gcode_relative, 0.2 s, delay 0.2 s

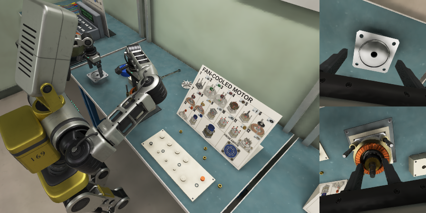R 440 71 159, 0 0 -100, 1 100 0, 43. L 377 439 81, 0 -1 -100, -7 100 -1, 110. Base. Camera 23 -614 863, 43 53 -73, 77 -64 0

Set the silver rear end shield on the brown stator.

T1 G91 G1 X-2.6 Y-7.7 Z29.5
